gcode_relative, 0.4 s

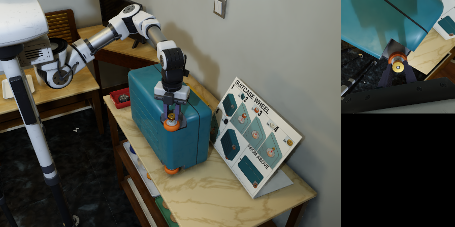R 559 -333 298, 0 0 -100, 71 -71 0, 28. Base. Camera 153 -1120 1006, 36 70 -62, 89 -45 0

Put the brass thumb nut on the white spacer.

G91 G1 X0.1 Y-0.1 Z-3.4 A0.0 B0.0 C0.0 S0.0
